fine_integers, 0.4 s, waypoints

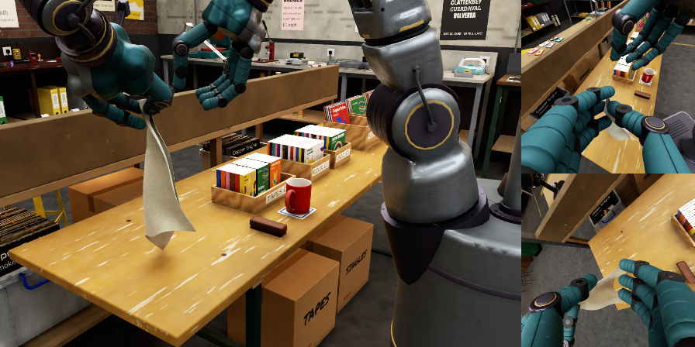R 433 549 419, 11 55 -83, 24 -82 -52, 46, tips 0 -39 232, 37 35 235, 0 36 235, -37 35 234. L 288 664 404, 78 -26 -57, -36 -93 -6, 0, tips 0 11 231, 37 2 232, 0 -15 237, -37 -3 232. Camera -665 612 580, 92 -19 -33, -20 -98 1
43302,54857,41870,-25464,-2650,-2296,4602,0,-3873,23163,3685,3539,23460,0,3559,23460,-3685,3548,23438,28829,66395,40449,26339,-5326,13971,0,0,1141,23089,3685,154,23195,0,-1535,23715,-3685,-333,23191

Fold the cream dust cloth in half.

44434,52350,40041,-23871,-6111,-2768,4566,0,-3886,23158,3685,3543,23454,0,3565,23453,-3685,3556,23431,28637,66945,42162,27157,-7129,11562,0,0,59,22584,3685,190,23176,0,-134,23201,-3685,-274,23164
